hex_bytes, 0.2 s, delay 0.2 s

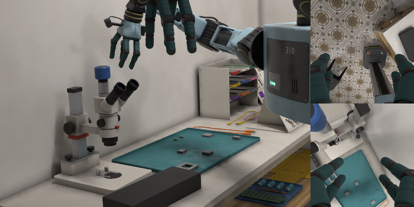R -119 194 1648, -31 94 12, -41 -24 88, 66, tips 18 -41 131, 19 41 131, -19 41 130, -19 -41 131. L 21 82 914, 0 100 0, -28 0 96, 112, tips 19 66 131, 19 -66 131, -19 -66 131, -19 66 131. Base. Camera 567, -1 20 98, 100 5 0

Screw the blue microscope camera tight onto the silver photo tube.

done
